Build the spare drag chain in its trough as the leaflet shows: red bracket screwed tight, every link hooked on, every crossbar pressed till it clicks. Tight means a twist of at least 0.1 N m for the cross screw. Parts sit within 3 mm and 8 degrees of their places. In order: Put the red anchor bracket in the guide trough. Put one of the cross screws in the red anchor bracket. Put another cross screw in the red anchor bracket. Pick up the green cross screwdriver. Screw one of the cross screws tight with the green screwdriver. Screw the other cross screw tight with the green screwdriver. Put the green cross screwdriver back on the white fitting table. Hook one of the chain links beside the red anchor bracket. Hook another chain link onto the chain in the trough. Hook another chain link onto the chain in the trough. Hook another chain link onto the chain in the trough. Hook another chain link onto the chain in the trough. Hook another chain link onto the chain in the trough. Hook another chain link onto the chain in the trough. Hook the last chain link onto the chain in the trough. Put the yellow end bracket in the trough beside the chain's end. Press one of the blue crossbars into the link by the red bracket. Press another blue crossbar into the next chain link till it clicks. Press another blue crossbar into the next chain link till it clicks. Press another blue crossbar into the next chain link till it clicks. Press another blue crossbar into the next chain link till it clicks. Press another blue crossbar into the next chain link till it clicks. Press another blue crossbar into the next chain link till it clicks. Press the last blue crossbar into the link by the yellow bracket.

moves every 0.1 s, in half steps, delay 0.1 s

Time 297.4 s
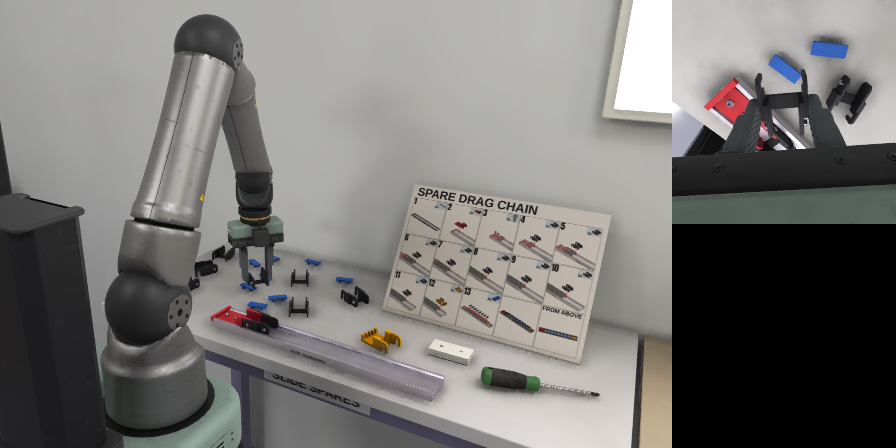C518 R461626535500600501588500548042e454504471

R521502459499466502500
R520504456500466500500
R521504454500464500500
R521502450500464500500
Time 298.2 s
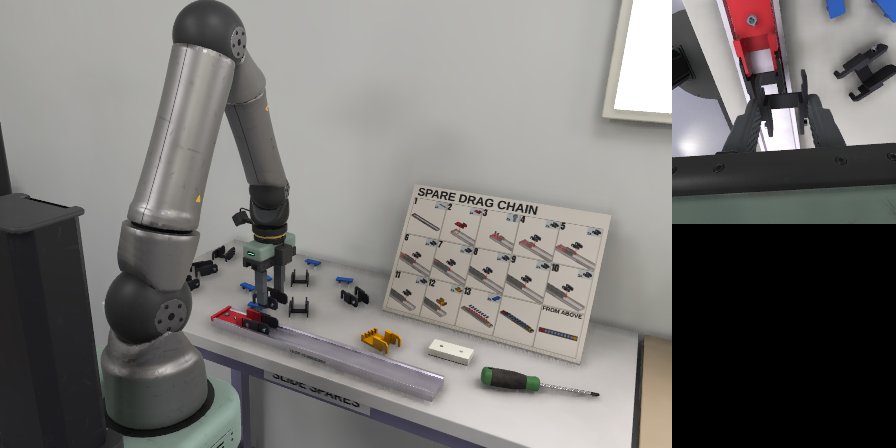C518 R473630511499600500552501586042e457500459

R517522461500494500500
R509516484
R504510497
R503506499
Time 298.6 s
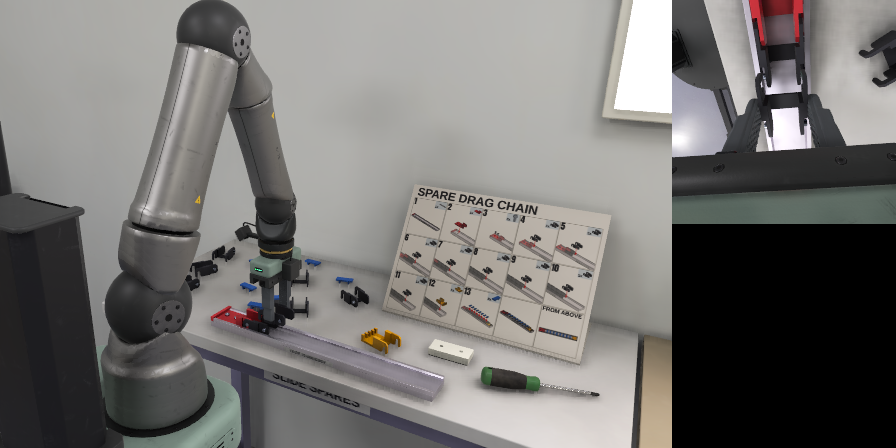C518 R474633508499600500551501586042e459500458

hold
R500502500
R500502500
hold
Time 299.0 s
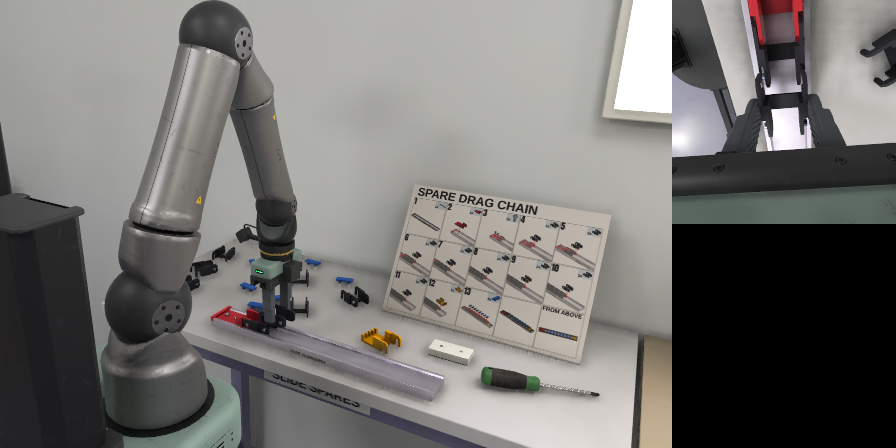C518 R475634507499600500551501586042e459501459

hold
R500502500
R499502502
R499502502
R500502500
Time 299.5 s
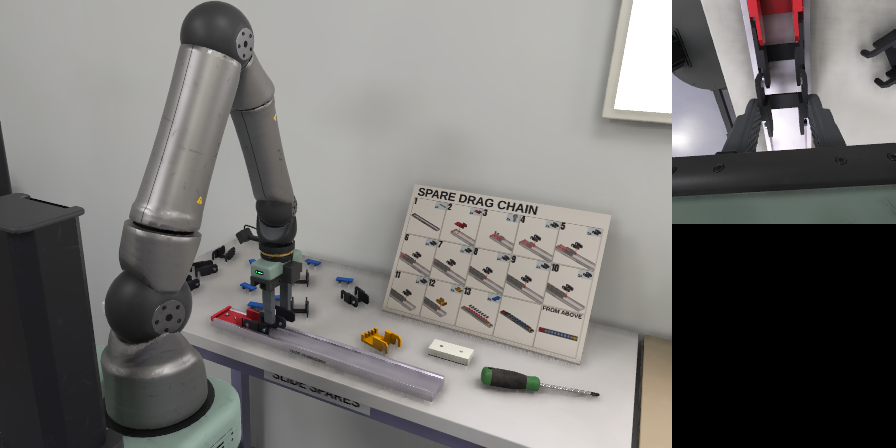C518 R475634508499600500551501586042e460501459

hold
R500502500500498500500
hold
hold
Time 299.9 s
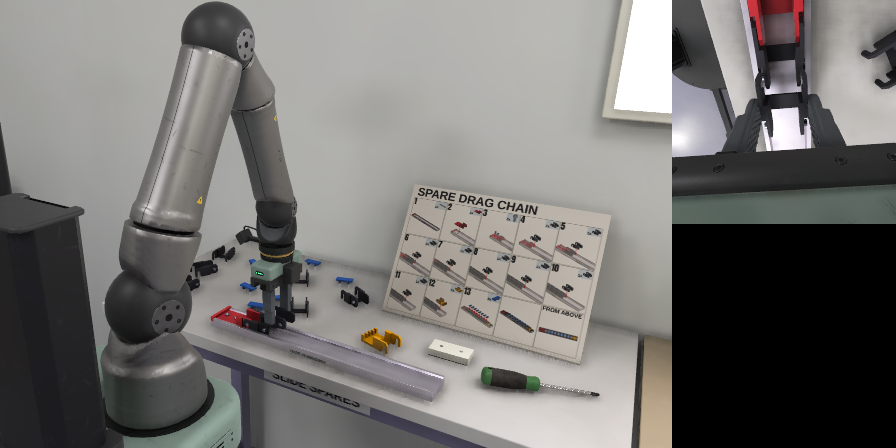C518 R475635508499600500550501587042e460501460

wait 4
R500502500
R499504502
R500504500
R502506501
R502508501
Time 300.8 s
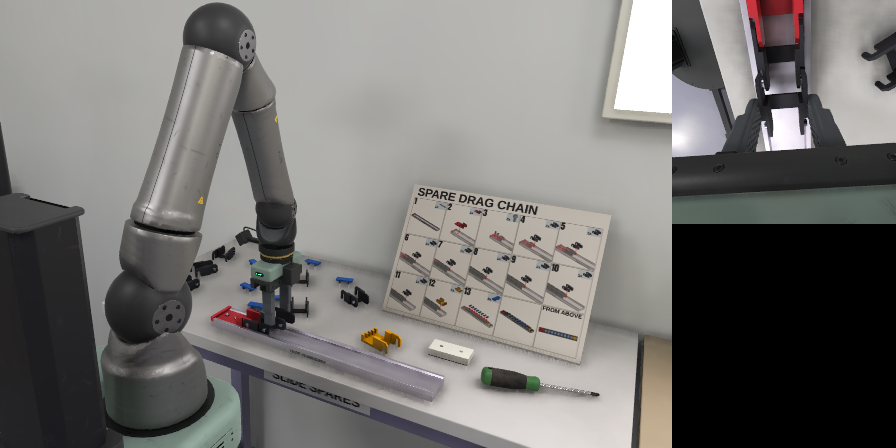C518 R475636508499600500550501587042e461501460

R502510501
R503510499
R501510498
R498510499
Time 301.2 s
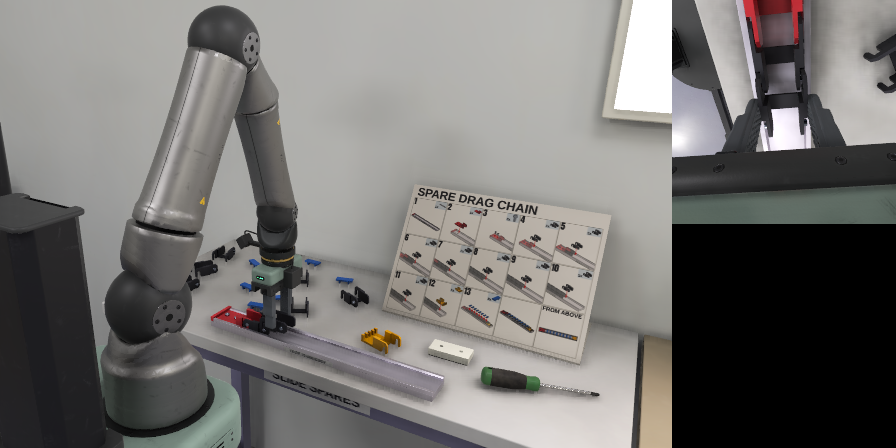C518 R475638508499600500550501587042e462502462

R500510500
R500510500
R500506500
R498504499
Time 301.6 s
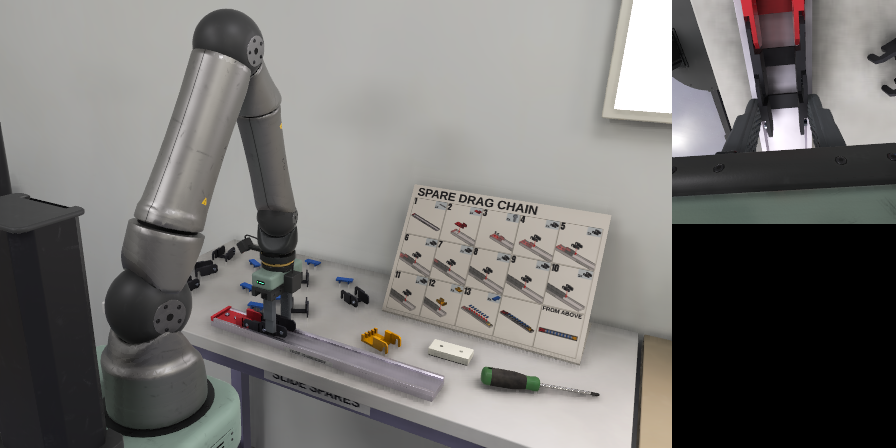C518 R475640508499600500550501587042e463503464

R500504500
hold
R500504500
hold
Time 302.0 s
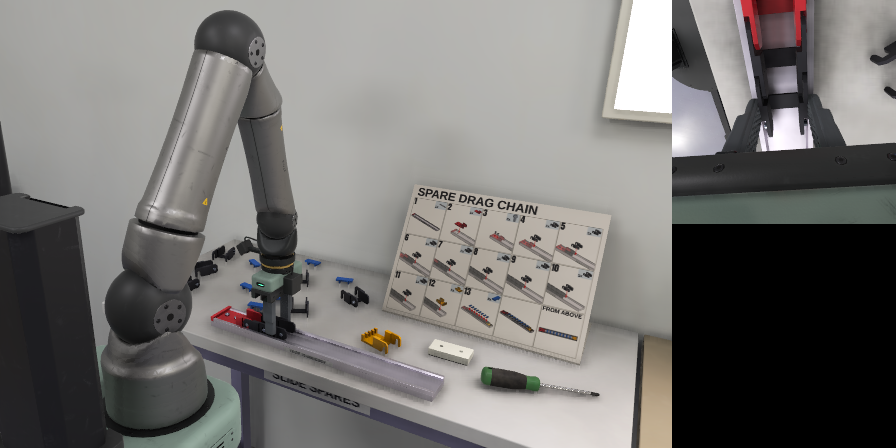C518 R475641508499600500550501587042e463504464

R499504502
R500504500
R500500500
hold
hold
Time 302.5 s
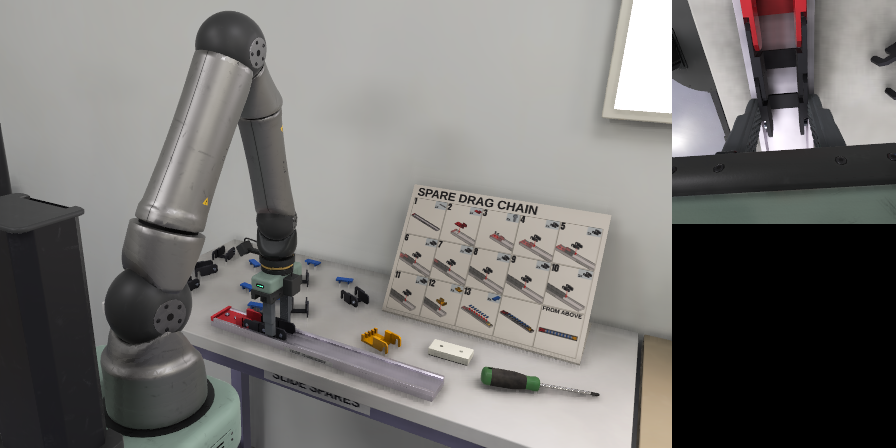C518 R475641508499600500550501587042e463504465

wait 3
R500500500500500500514
R500500500500500500512
hold
hold
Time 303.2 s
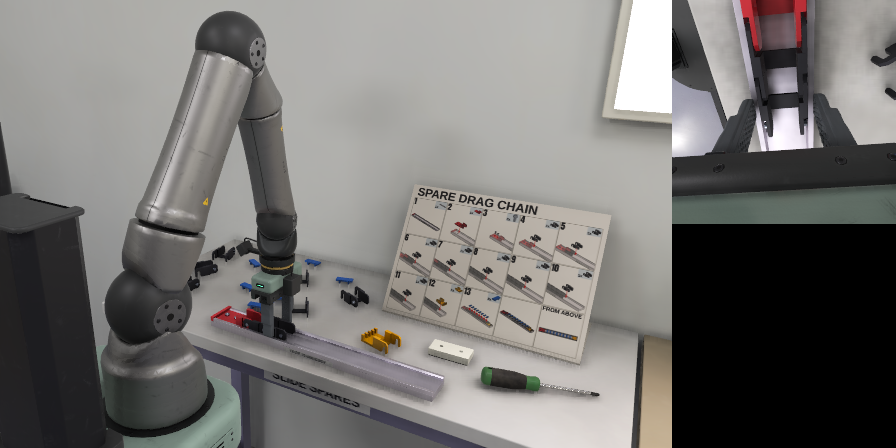C518 R475641508499600500550501587054e463504465

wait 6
R502492501
R503480504
R505462516
R506448531500504500500
